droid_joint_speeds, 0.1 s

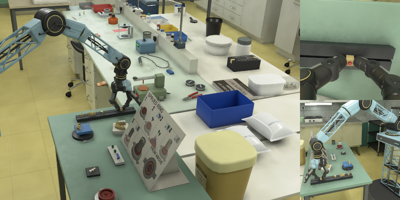R joints -5 58 -7 73 8 49 13, 880 13 898, 0 0 -100, 96 -29 0, 10, tips 0 -18 176, 30 114 165, 0 16 178, -30 112 167. Torso joints 581. Camera -192 -1585 1974, 55 69 -47, 79 -61 3

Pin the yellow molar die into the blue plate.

[-0.05, -0.08, -0.09, 0.01, 0.08, 0.08, 0.30, 1.00, 0.000, 0.000, 0.000, 0.000, -0.026, 0.018, 0.000, 0.000, 0.000, 0.000, -0.017, 0.009, 0.000]
